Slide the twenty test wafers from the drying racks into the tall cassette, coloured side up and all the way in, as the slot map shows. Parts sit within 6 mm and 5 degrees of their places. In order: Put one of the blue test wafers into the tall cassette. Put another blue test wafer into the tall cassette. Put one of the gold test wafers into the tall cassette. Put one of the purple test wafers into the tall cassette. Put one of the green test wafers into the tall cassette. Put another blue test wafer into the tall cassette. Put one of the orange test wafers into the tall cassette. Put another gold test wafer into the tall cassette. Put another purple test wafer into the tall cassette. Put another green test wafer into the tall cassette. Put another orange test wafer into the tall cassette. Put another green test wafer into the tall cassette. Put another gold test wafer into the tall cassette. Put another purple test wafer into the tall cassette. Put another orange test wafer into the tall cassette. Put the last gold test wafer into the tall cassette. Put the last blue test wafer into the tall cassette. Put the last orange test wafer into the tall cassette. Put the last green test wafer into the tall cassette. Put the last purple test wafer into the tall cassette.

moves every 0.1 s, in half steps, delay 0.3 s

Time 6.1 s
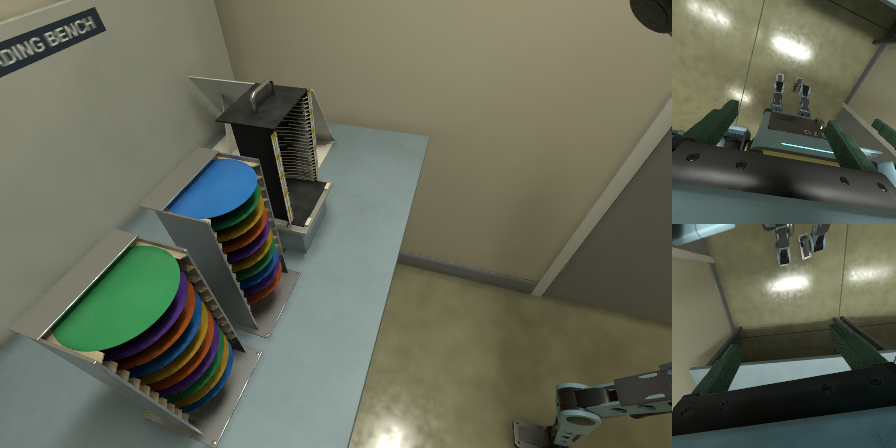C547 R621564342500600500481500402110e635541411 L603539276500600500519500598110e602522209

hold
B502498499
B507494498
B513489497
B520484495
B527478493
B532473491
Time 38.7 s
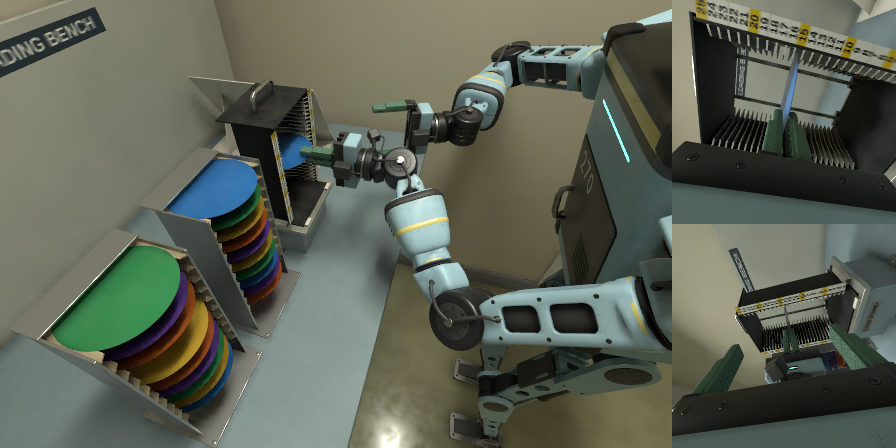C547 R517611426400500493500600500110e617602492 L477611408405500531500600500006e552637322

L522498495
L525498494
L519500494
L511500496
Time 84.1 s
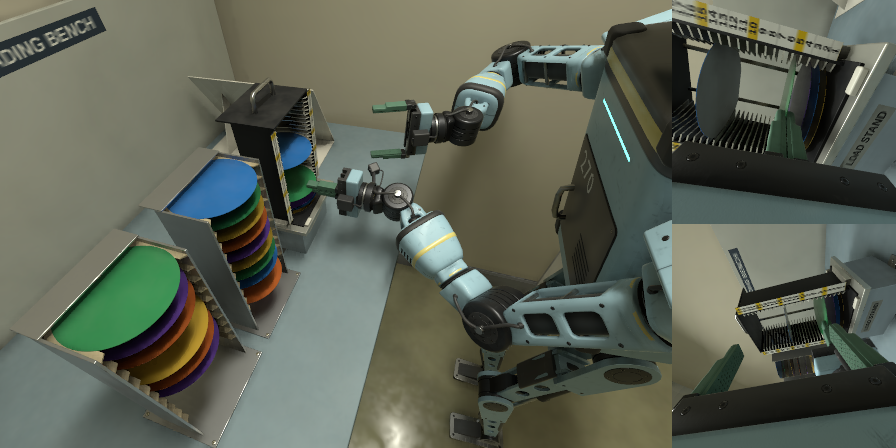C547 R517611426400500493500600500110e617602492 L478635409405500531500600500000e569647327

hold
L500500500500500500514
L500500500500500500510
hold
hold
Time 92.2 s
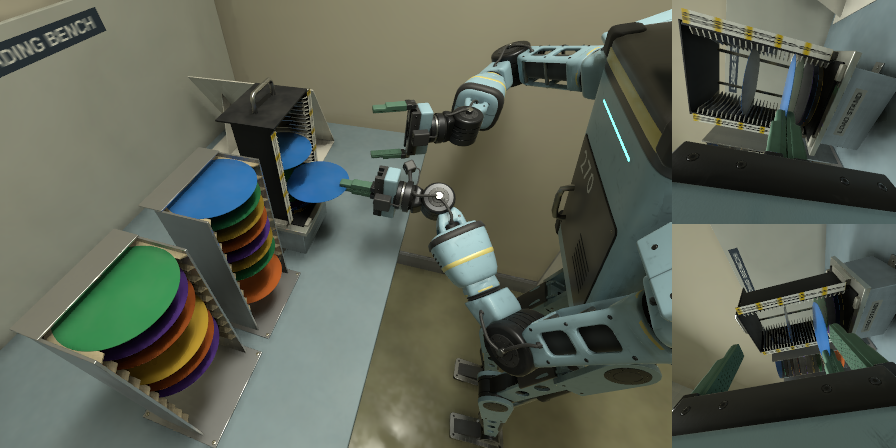C547 R517611426400500493500600500110e617602492 L498629403405500531500600500000e579654319

L488500502
L478500505
L473502506
L467500508
L465502509
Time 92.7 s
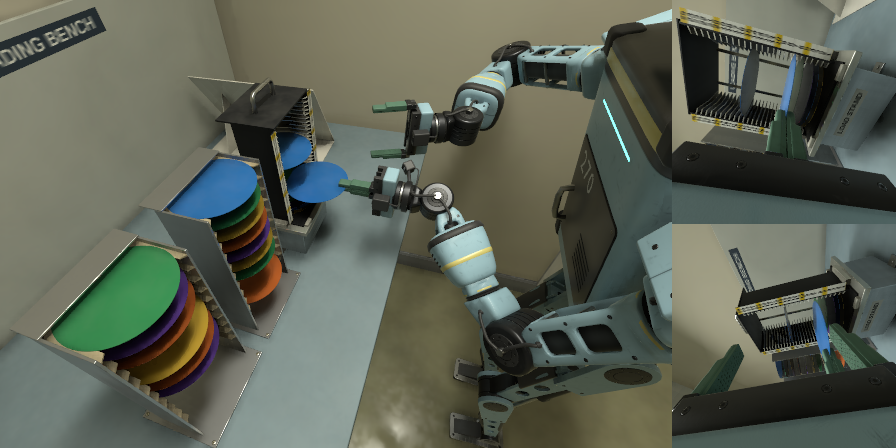C547 R517611426400500493500600500110e617602492 L496629403405500531500600500000e578654319

L464502511
L464502511
L464500513
L464502513
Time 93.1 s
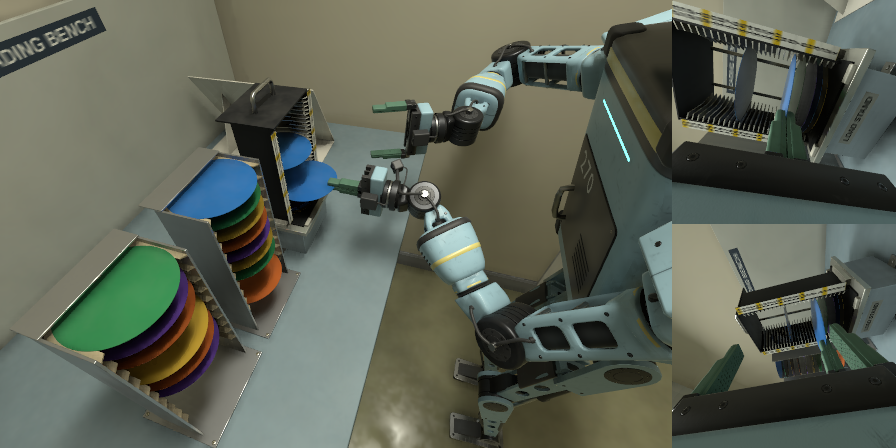C547 R517611426400500493500600500110e617602492 L490630404405500531500600500000e575652321

L468500512
L472500511
L481502506
L489500504
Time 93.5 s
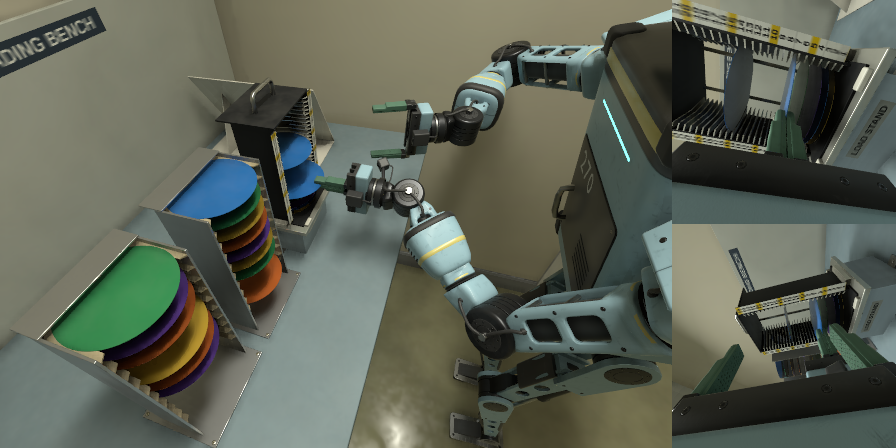C547 R517611426400500493500600500110e617602492 L481630408405500531500600500000e569647325

hold
hold
hold
L499502498500500500514
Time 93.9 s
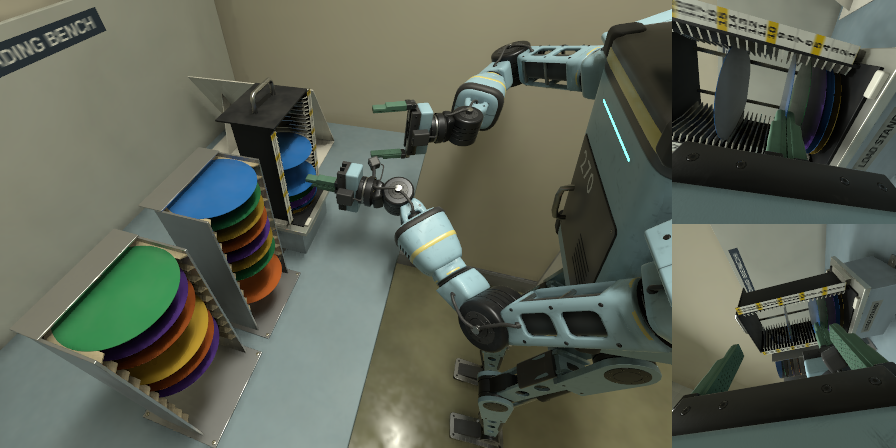C547 R517611426400500493500600500110e617602492 L478630409405500531500600500000e567646326

L499502498500500500510
hold
hold
L502500499
L504498499
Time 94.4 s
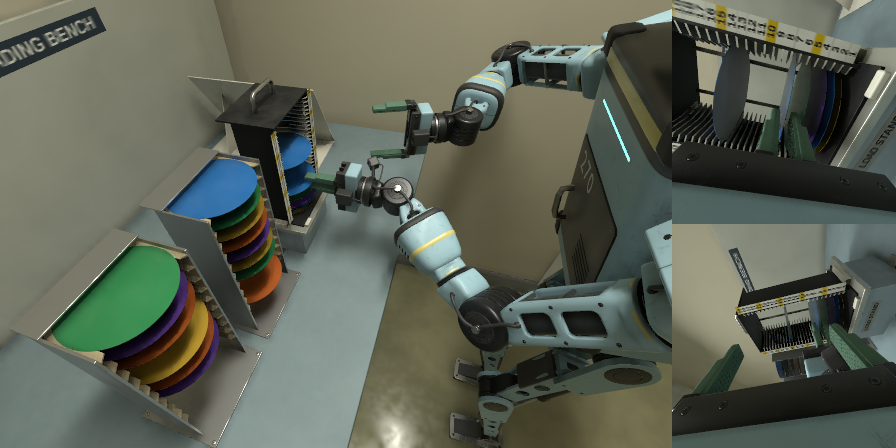C547 R517611426400500493500600500110e617602492 L477630409405500531500600500010e567646326

L510498497
L517498495
L521500493
L523500493
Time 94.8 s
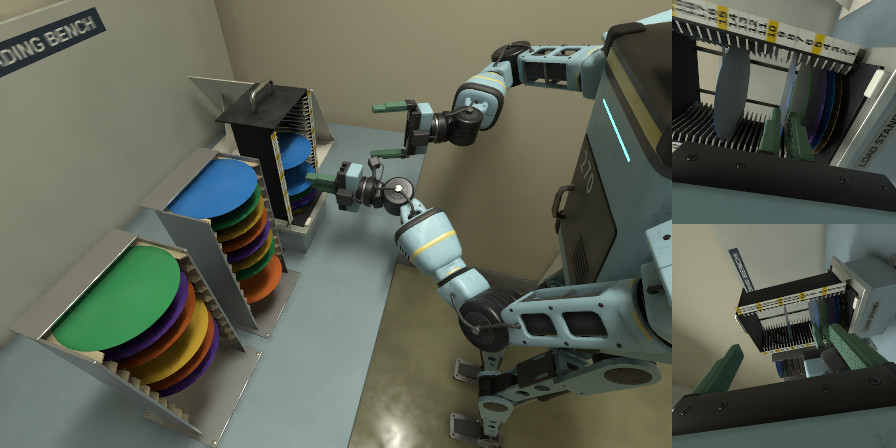C547 R517611426400500493500600500110e617602492 L478630408405500531500600500010e567646326

L519502494
L514500498
hold
L503500501
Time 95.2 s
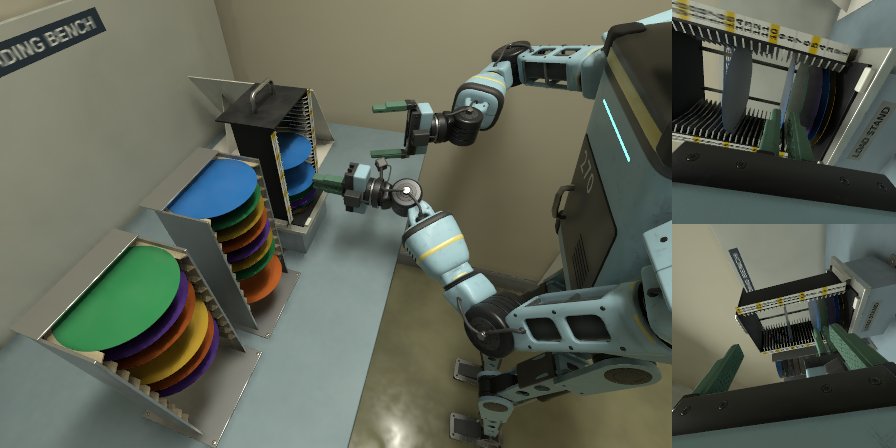C547 R517611426400500493500600500110e617602492 L483630407405500531500600500010e571649324

hold
hold
L509500495
L520500491
L532500482e514516479
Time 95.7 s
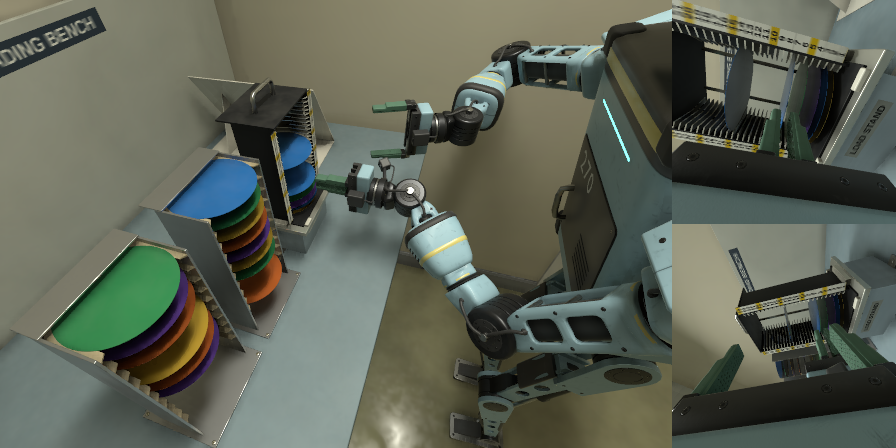C547 R517611426400500493500600500110e617602492 L484630407405500531500600500010e571649324

L538500467500500500506
L526510442
L507516422
L489534411
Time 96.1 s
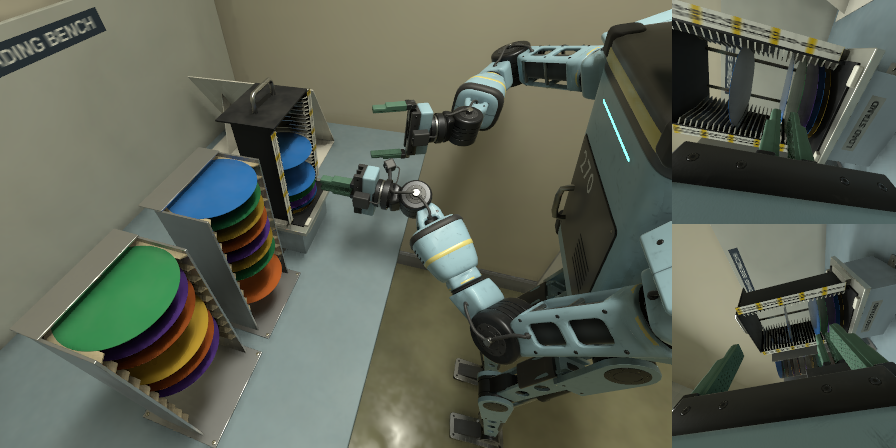C547 R517611426400500493500600500110e617602492 L489630404405500531500600500010e575653319

L477548413
L476558415
L479560419e510504426
L479560419
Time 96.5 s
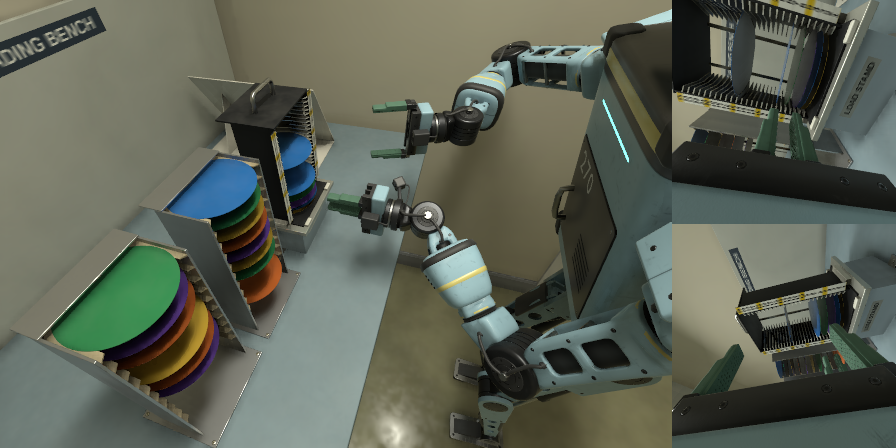C547 R517611426400500493500600500110e617602492 L490636387405500531500600500016e578657303

L474556418
L469546415
L460532414
L450516428
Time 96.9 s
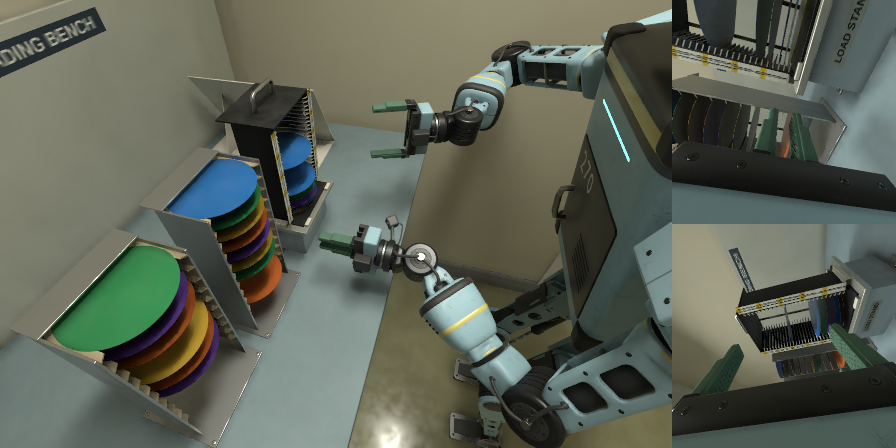C547 R517611426400500493500600500110e617602492 L485648369405500531500600500016e581657287

L444504448
L443496480
L448498502e461488515
L452498513
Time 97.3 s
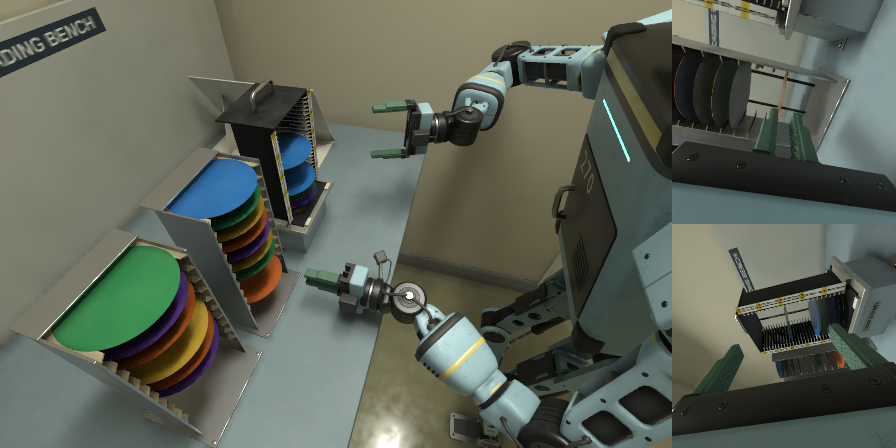C547 R517611426400500493500600500110e617602492 L477654354405500531500600500016e580656279

L456500514
L466500511
L477500507
L489500504
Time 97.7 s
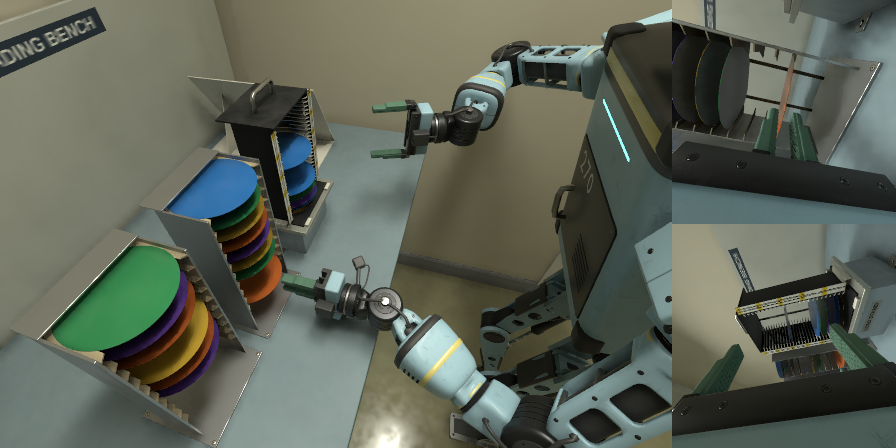C547 R517611426400500493500600500110e617602492 L464654353405500531500600500016e570653282

hold
hold
hold
L500500500500498500484
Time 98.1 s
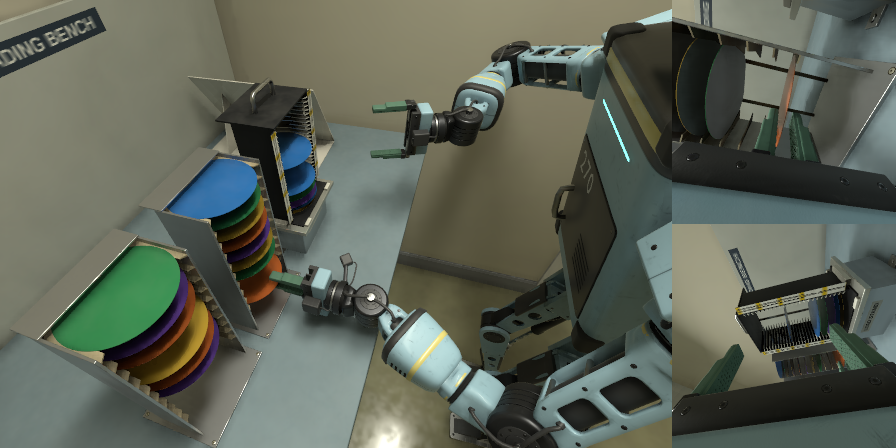C547 R517611426400500493500600500110e617602492 L460653354405500531500600500016e568652284

hold
L500500500500500500500
hold
L504500499
L510498497
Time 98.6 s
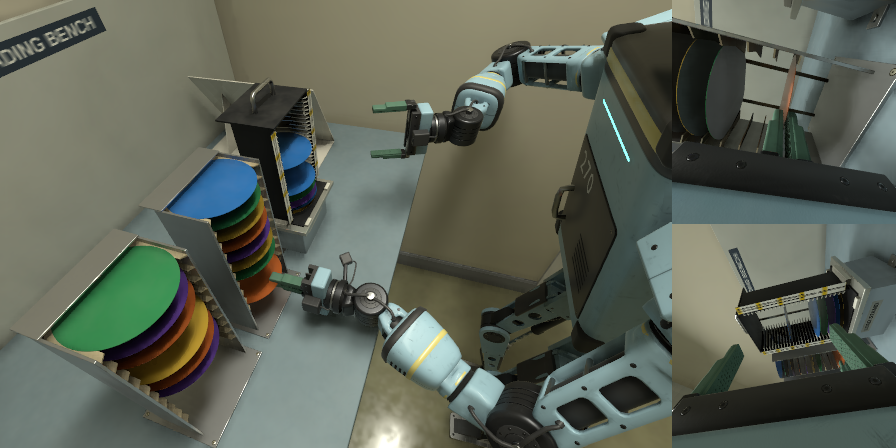C547 R517611426400500493500600500110e617602492 L460653354405500530500600500000e568652285

L520496491
L533496485
L545498482
L549500482
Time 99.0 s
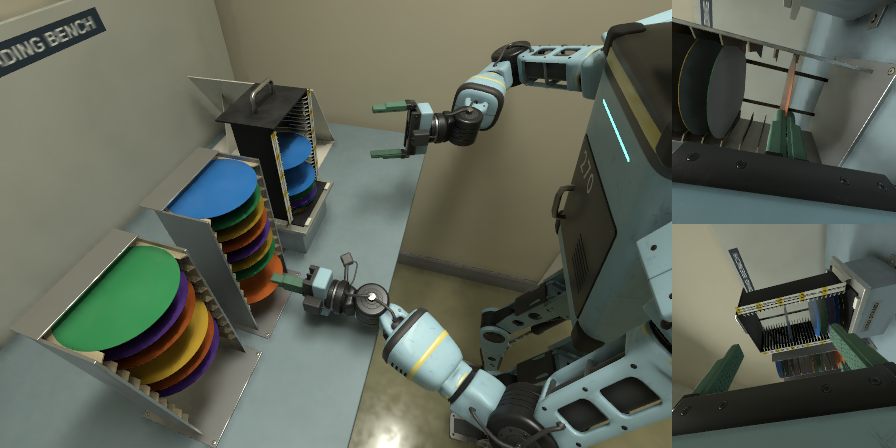C547 R517611426400500493500600500110e617602492 L461653354405500531500600500000e569652284

L553500481
L556500478
L562498478e542502460
L569498478
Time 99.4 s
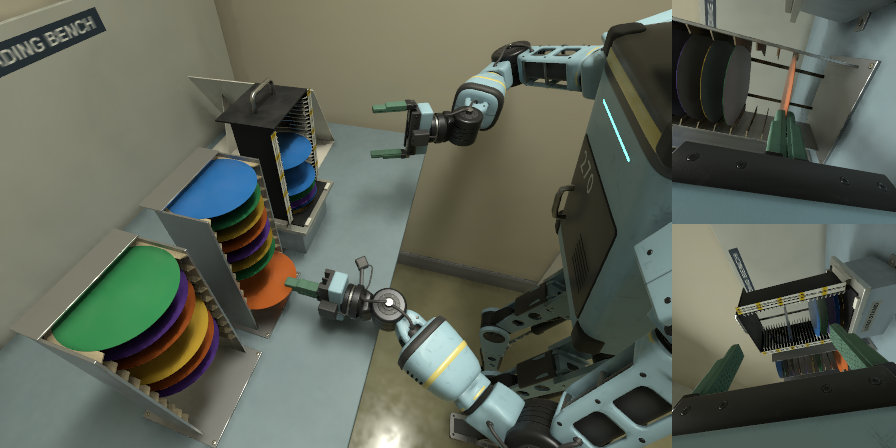C547 R517611426400500493500600500110e617602492 L471653350405500531500600500000e577654276

L574500483
L577502486
L573500506
L565498532
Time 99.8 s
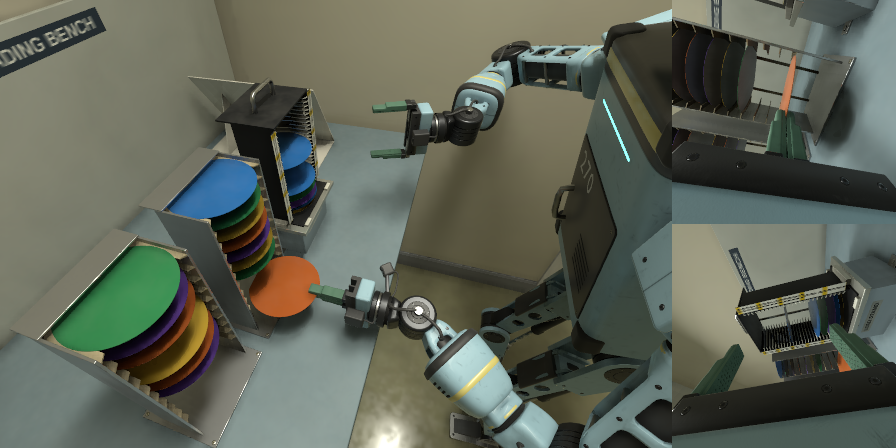C547 R517611426400500493500600500110e617602492 L483653346405500531500600500000e585654269

L555488560
L544476580
L536462589e496518573
L530450589
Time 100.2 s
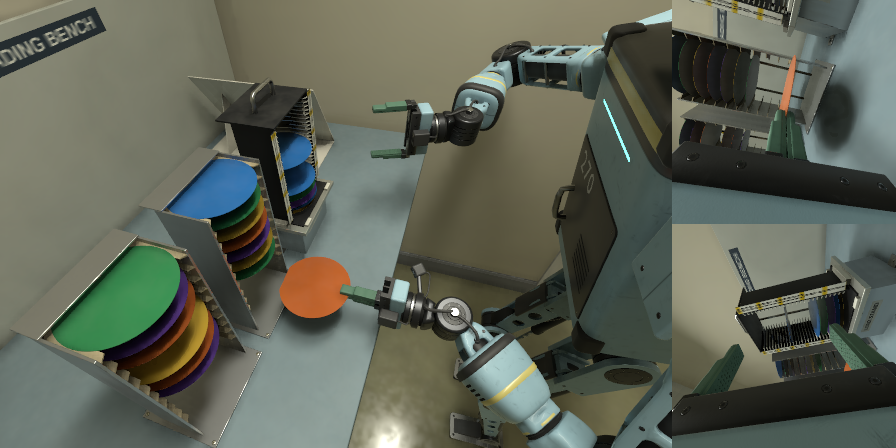C547 R517611426400500493500600500110e617602492 L501653349405500531500600500000e597657270

L524444585
L521440581
L521444581
L524456583
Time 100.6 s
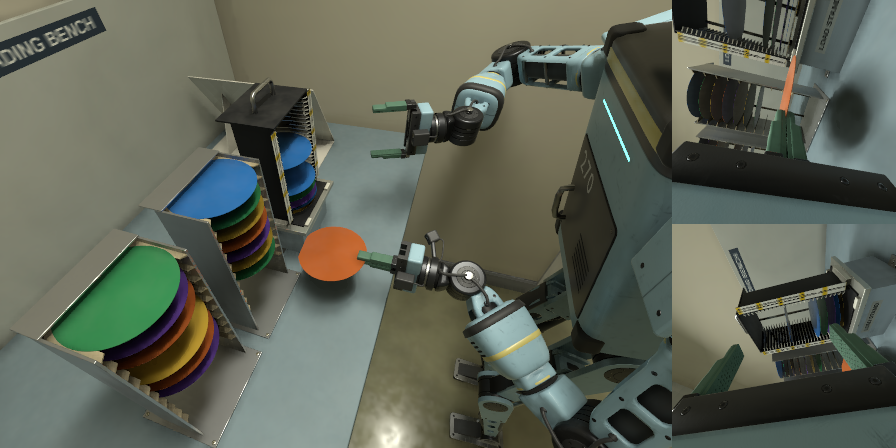C547 R517611426400500493500600500110e617602492 L508644368405500530500600500000e596661287

L516470585
L502482585
L479494574
L454500552e457484545
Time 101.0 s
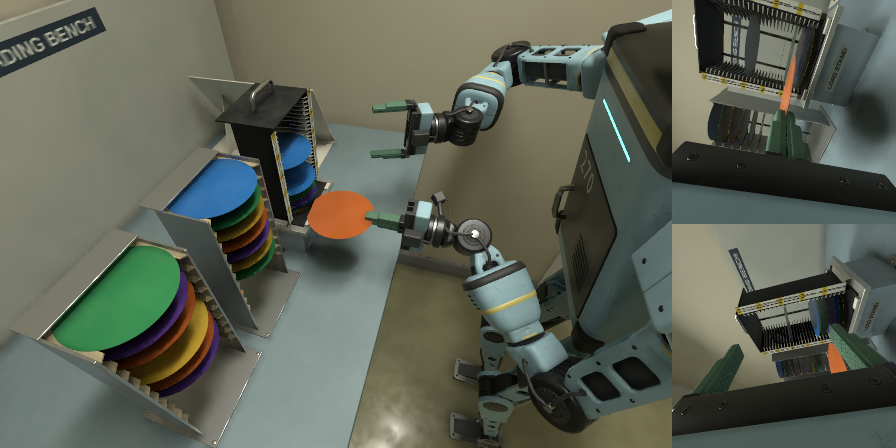C547 R517611426400500493500600500110e617602492 L512634383405500530500600500000e595661301

L441502533
L444500522
L459500515
L473500508
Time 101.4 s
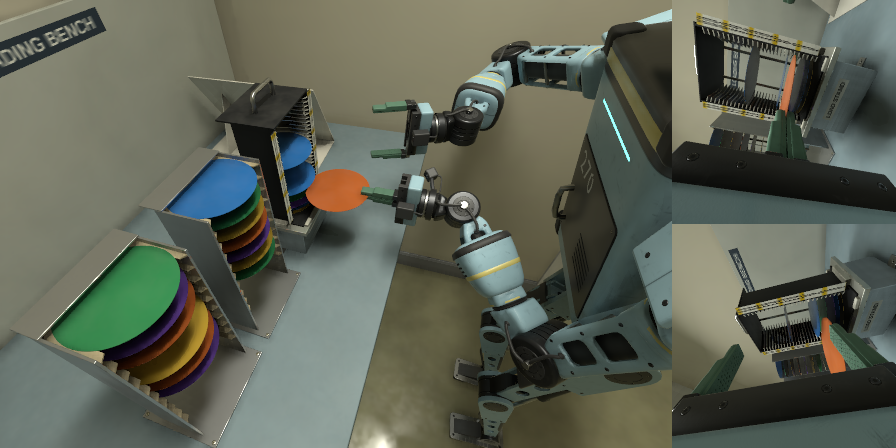C547 R517611426400500493500600500110e617602492 L506631400405500530500600500000e587657317

L485502505
hold
hold
hold
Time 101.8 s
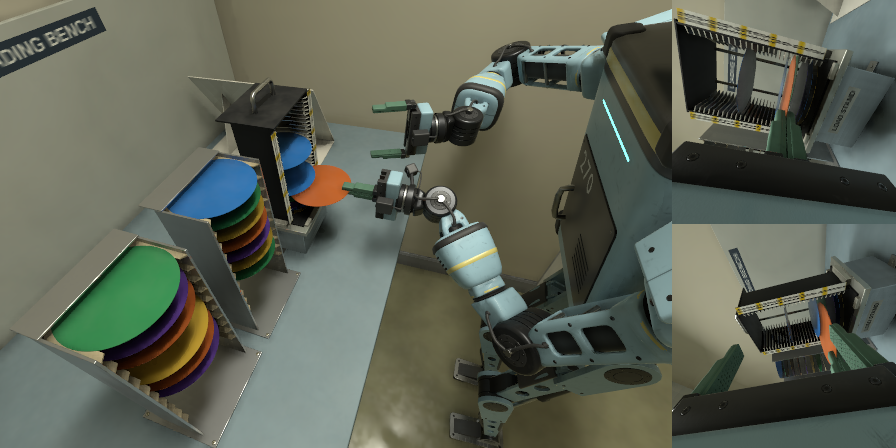C547 R517611426400500493500600500110e617602492 L498632403405500531500600500000e583655320

L496500499
L490500501
L482500503
L477500507
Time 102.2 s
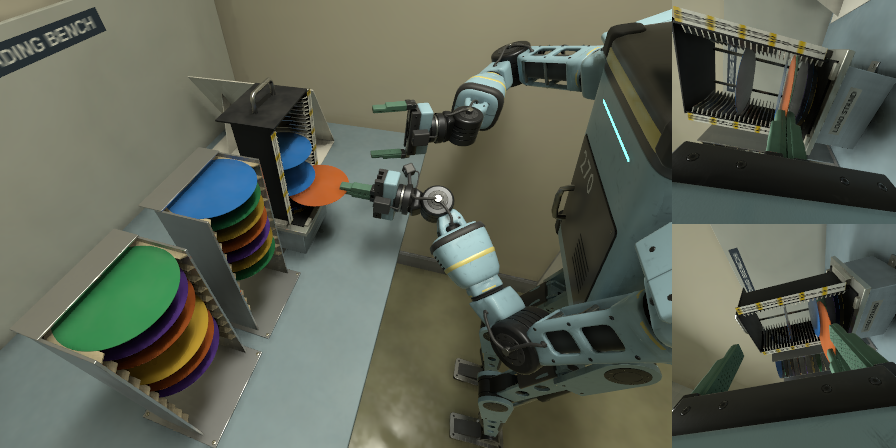C547 R517611426400500493500600500110e617602492 L498632403405500531500600500000e583655320

L471500509
L465500509
L463502509
L463500509
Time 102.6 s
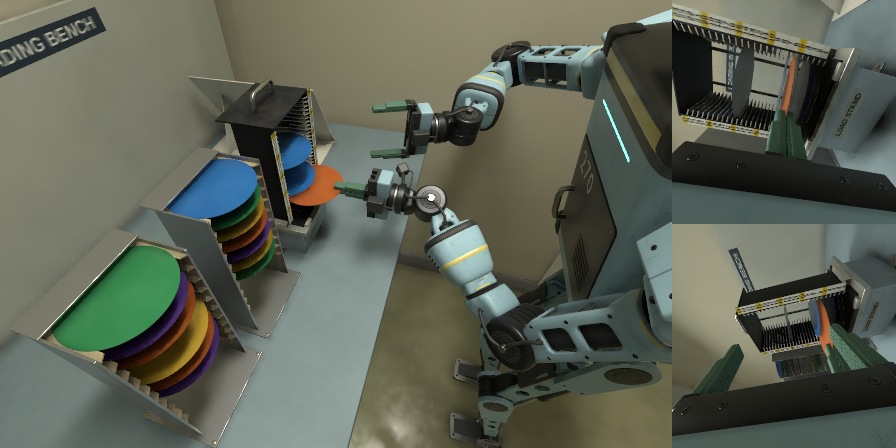C547 R517611426400500493500600500110e617602492 L493632404405500531500600500000e579653321

L467502508
L473502508
L481502506
L489500504
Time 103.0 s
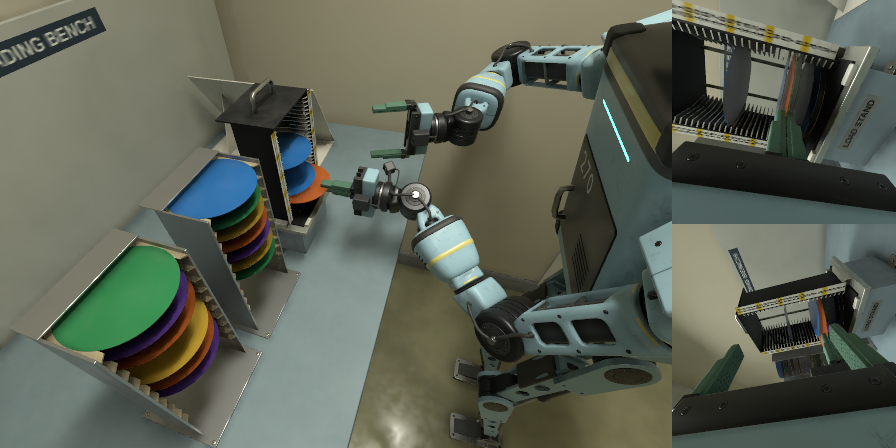C547 R517611426400500493500600500110e617602492 L486632406405500531500600500000e576651324

hold
L498500501
hold
hold
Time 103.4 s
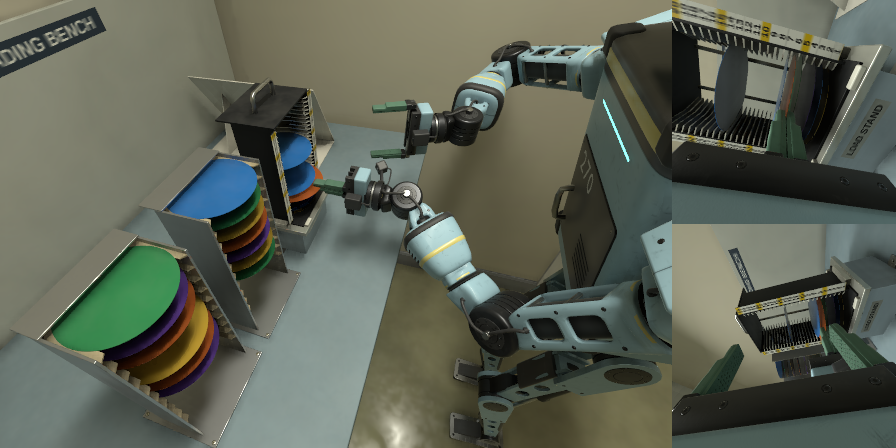C547 R517611426400500493500600500110e617602492 L482632407405500531500600500000e573649325

L500500500500500500514
L502500499500500500510
hold
L500500500
hold
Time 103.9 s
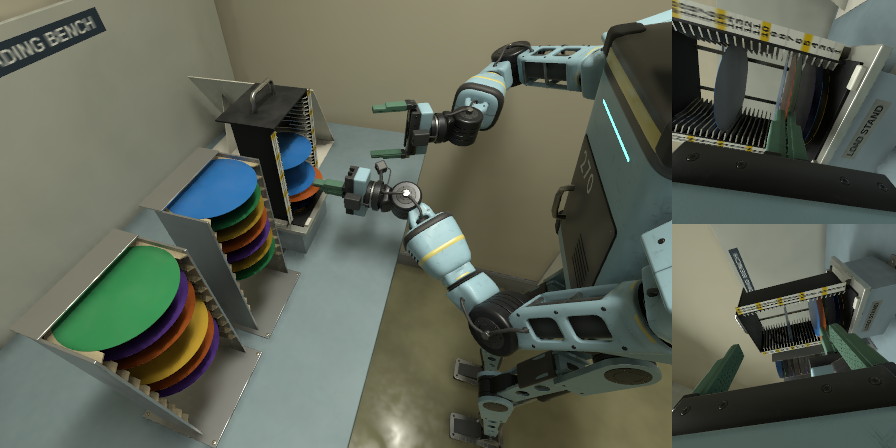C547 R517611426400500493500600500110e617602492 L482632407405500531500600500008e573649325

L502500499
L508500498
L515500495
L520500491
L522500491
L520498491
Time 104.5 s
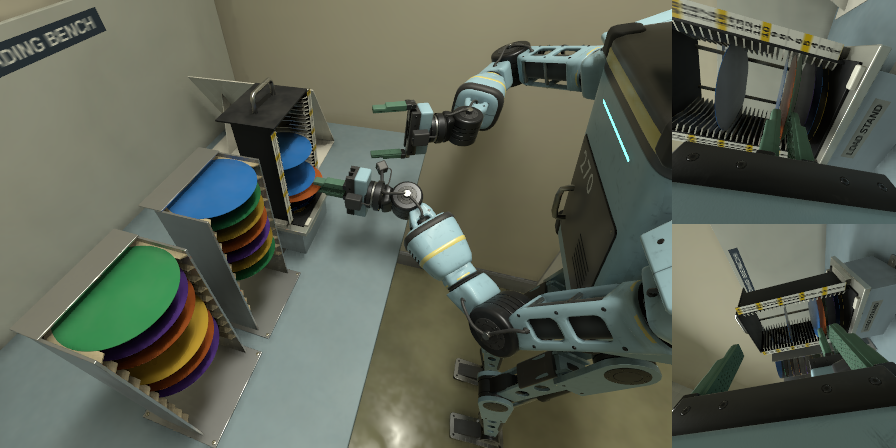C547 R517611426400500493500600500110e617602492 L483632407405500531500600500010e573650325

L515498495
L510500497500500500496
L504496499
L502496499
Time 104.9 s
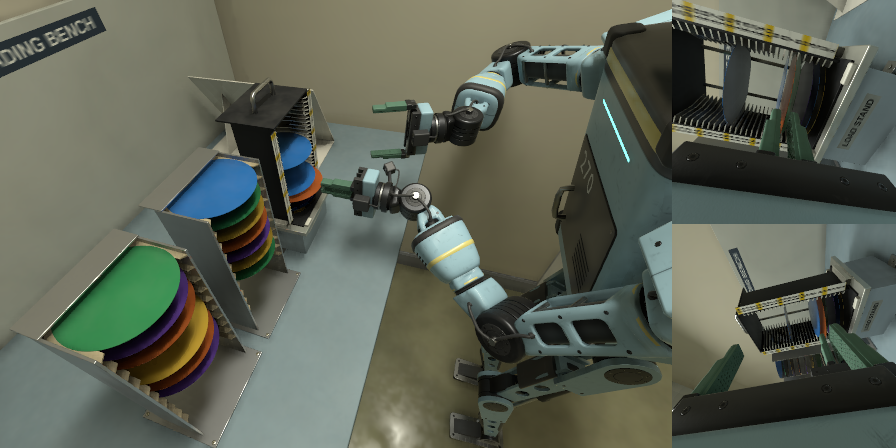C547 R517611426400500493500600500110e617602492 L488632405405500531500600500010e577652323

L500496500
hold
hold
hold
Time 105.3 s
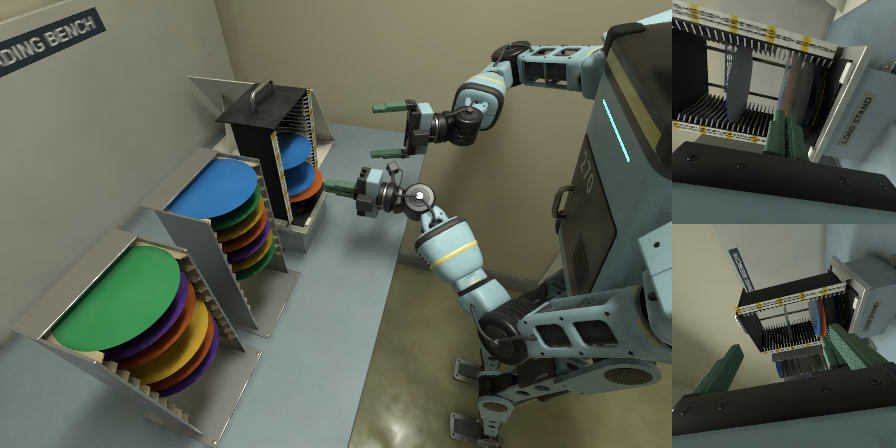C547 R517611426400500493500600500110e617602492 L489632405405500531500600500002e577652323

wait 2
L498500501
L496500501
L492502502
L489502504
L487502506
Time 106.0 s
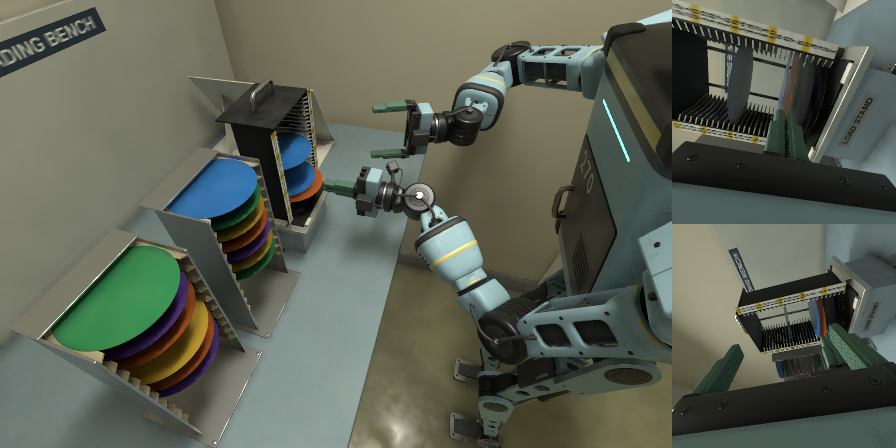C547 R517611426400500493500600500110e617602492 L488631405405500531500600500002e577652323

L485502507
L485500505
L485498505
L485500507
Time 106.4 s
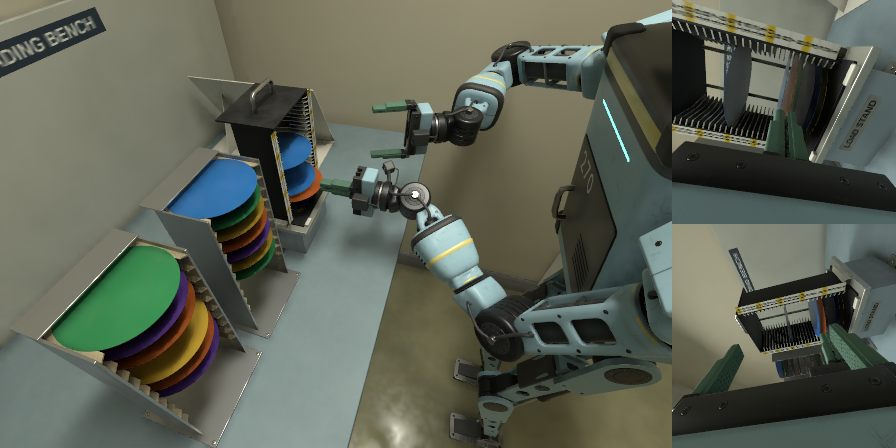C547 R517611426400500493500600500110e617602492 L486632406405500531500600500002e575651324

L487502506
L490500503
L494500502
hold
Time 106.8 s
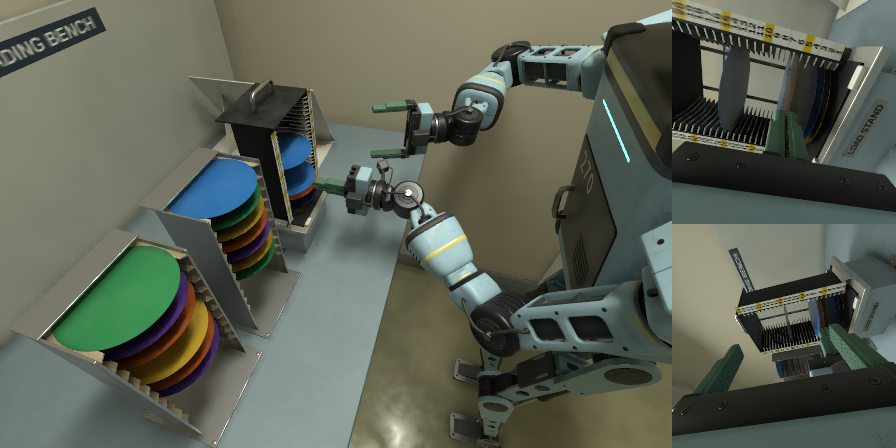C547 R517611426400500493500600500110e617602492 L482632407405500531500600500002e573649325

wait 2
L508500498
L517500493
L533500485
L543498476500500500514
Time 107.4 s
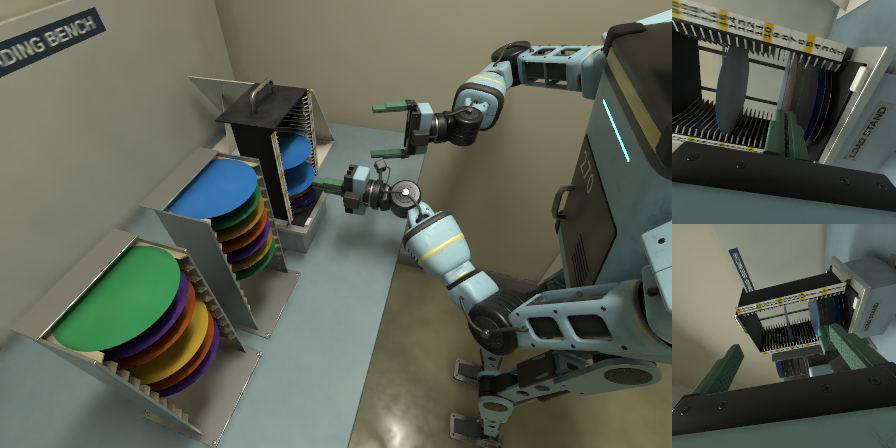C547 R517611426400500493500600500110e617602492 L482632407405500531500600500002e572649326

L537500451
L520500424e516526432
L499494410
L483484407
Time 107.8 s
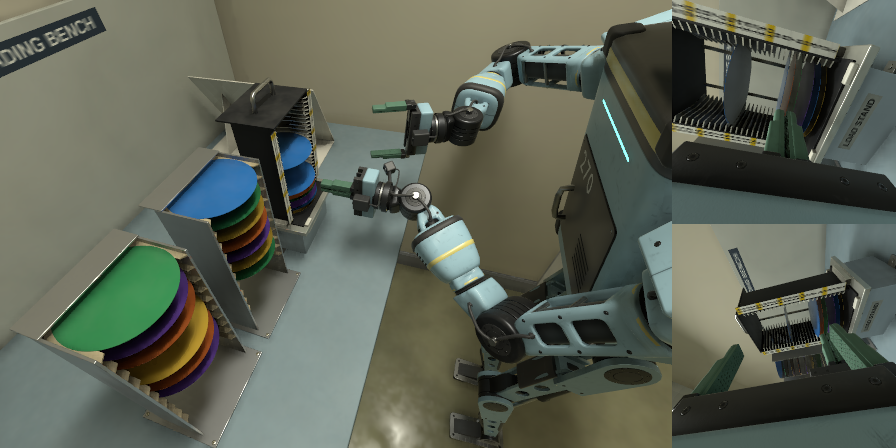C547 R517611426400500493500600500110e617602492 L489631403405500531500600500015e578654320

L475482407
L471482408
L469482407
L466484406
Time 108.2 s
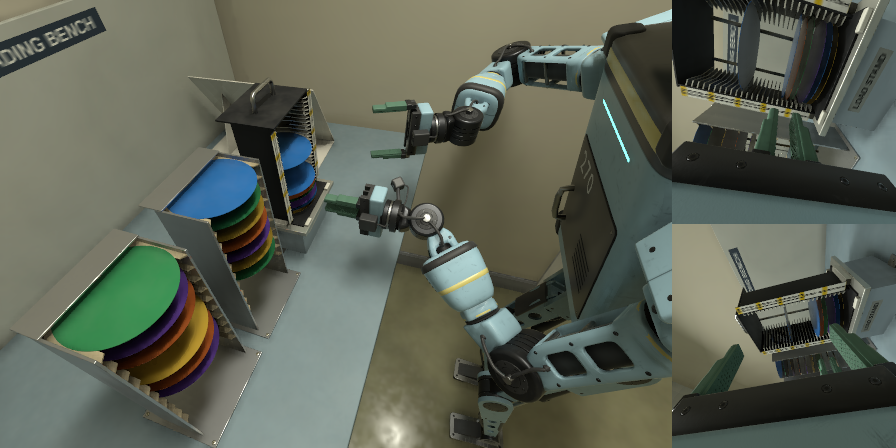C547 R517611426400500493500600500110e617602492 L489630386405500531500600500016e578656307

L468490403e483484413
L467492408
L454494428
L443498453
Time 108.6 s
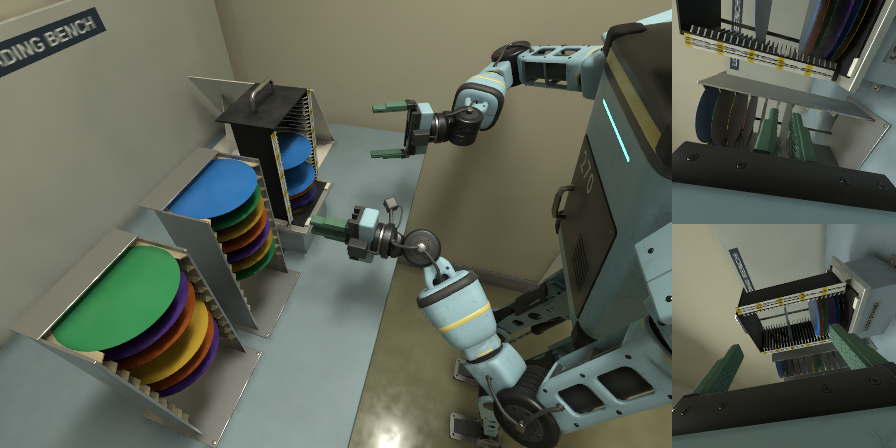C547 R517611426400500493500600500110e617602492 L482626364405500531500600500016e574655285

L445500484
L451500505
L455500516
L457502518
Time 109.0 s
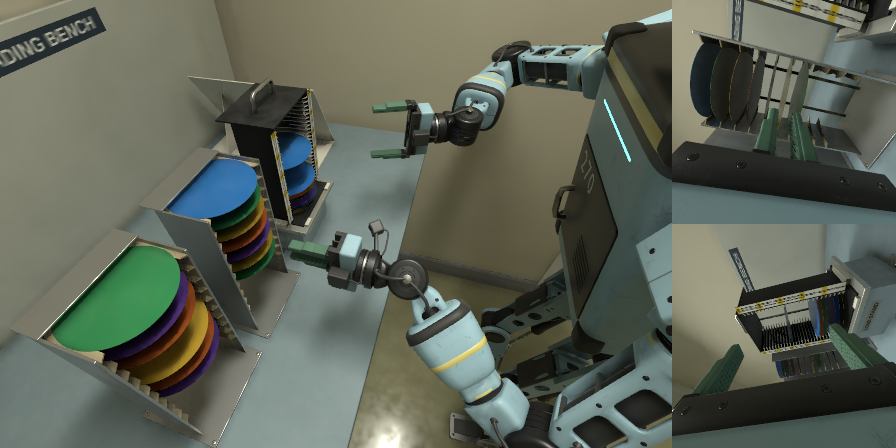C547 R517611426400500493500600500110e617602492 L471625350405500531500600500016e569651277

L467504515
L478500509
L489498504
hold
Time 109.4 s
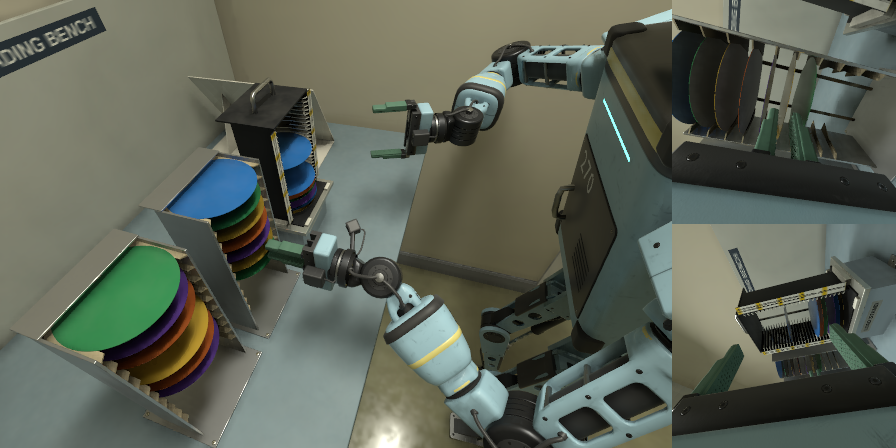C547 R517611426400500493500600500110e617602492 L462626353405500531500600500016e563649282

hold
L500500500500500500484
hold
hold
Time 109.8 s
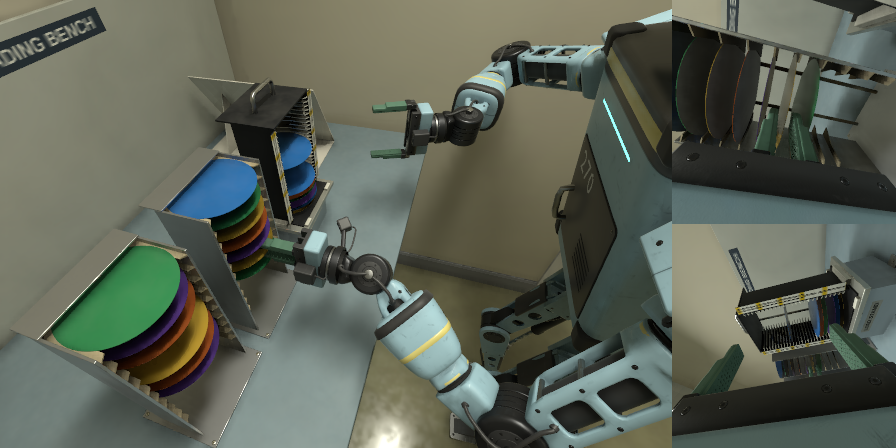C547 R517611426400500493500600500110e617602492 L460625354405500531500600500016e562648283

hold
L502500499
L508498498
L513496496
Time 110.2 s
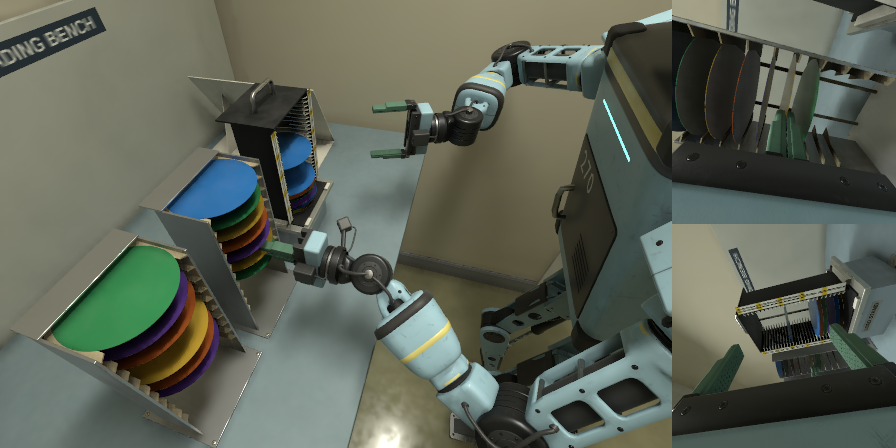C547 R517611426400500493500600500110e617602492 L460625354405500531500600500000e562648283

L529496491
L544496486
L552498484
L553498483
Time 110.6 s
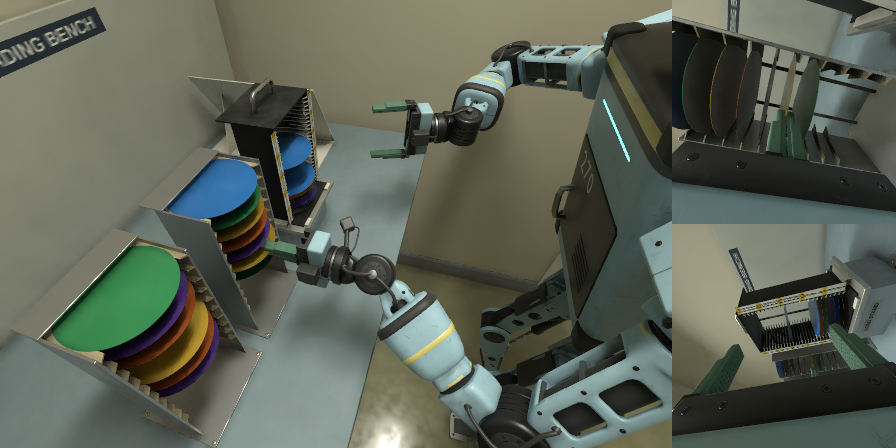C547 R517611426400500493500600500110e617602492 L462625353405500531500600500000e563648282

L559500481
L566498477
L572500475
L575502479
